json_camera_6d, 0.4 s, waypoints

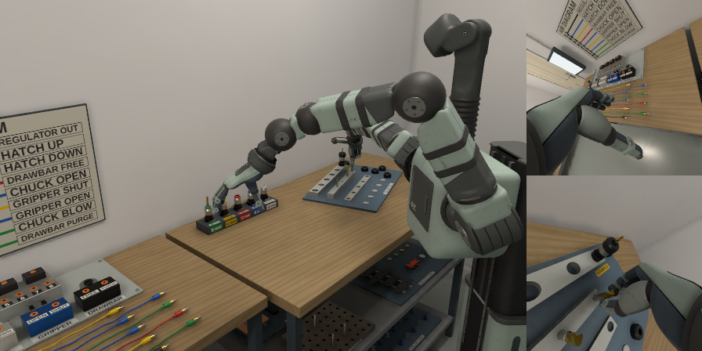R 401 -56 1982, 3 94 33, 31 -32 89, 9, tips 13 25 105, 13 55 105, 5 37 62, -8 34 55. L -54 77 1016, 3 94 35, 100 -3 -1, 81, tips 13 10 103, 18 -89 104, 3 -89 105, -11 -90 102. Base. Camera 1579, -3 -94 -35
{"right": {"position": [0.401, -0.056, 1.982], "rotation": [-0.950, -0.077, 0.302, 0.311, -0.324, 0.894], "gripper": 0.009, "thumb": [0.013, 0.025, 0.105], "index": [0.013, 0.055, 0.105], "middle": [0.005, 0.037, 0.062], "ring": [-0.008, 0.034, 0.055]}, "left": {"position": [-0.054, 0.077, 1.016], "rotation": [-0.003, -0.347, 0.938, 1.000, -0.027, -0.007], "gripper": 0.081, "thumb": [0.013, 0.010, 0.103], "index": [0.018, -0.089, 0.104], "middle": [0.003, -0.089, 0.105], "ring": [-0.011, -0.090, 0.102]}, "base": [0.000, 0.000, 0.000]}

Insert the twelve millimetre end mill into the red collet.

{"right": {"position": [0.401, -0.056, 1.982], "rotation": [-0.950, -0.077, 0.302, 0.311, -0.324, 0.893], "gripper": 0.000, "thumb": [0.013, 0.032, 0.105], "index": [0.014, 0.046, 0.106], "middle": [0.005, 0.037, 0.061], "ring": [-0.008, 0.034, 0.055]}, "left": {"position": [-0.054, 0.077, 1.016], "rotation": [-0.003, -0.348, 0.938, 1.000, -0.026, -0.006], "gripper": 0.081, "thumb": [0.013, 0.010, 0.103], "index": [0.018, -0.089, 0.104], "middle": [0.003, -0.089, 0.105], "ring": [-0.011, -0.090, 0.102]}, "base": [0.000, 0.000, 0.000]}
